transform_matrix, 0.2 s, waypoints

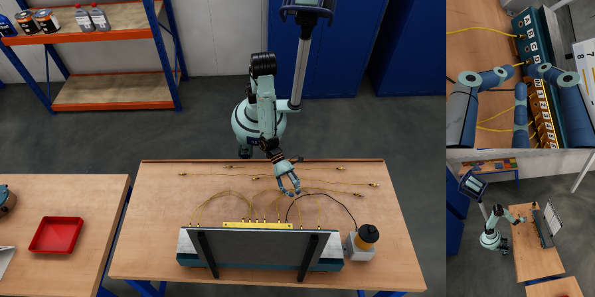R 519 151 136, 77 45 -45, 62 -65 43, 21, tips 0 -18 147, 16 9 147, -16 9 147. Base. Camera 1204 -18 1310, -62 -11 -78, -6 99 -10
matrix: 0.103 0.625 0.774 0.519 0.609 -0.655 0.448 0.151 0.786 0.425 -0.448 0.136; gripper: 0.021; thumb: 0.000 -0.018 0.147; index: 0.016 0.009 0.147; middle: -0.016 0.009 0.147
base: 0.000 0.000 0.000

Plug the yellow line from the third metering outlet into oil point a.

matrix: 0.046 0.723 0.690 0.508 0.662 -0.539 0.521 0.186 0.748 0.433 -0.503 0.132; middle: -0.016 0.010 0.147
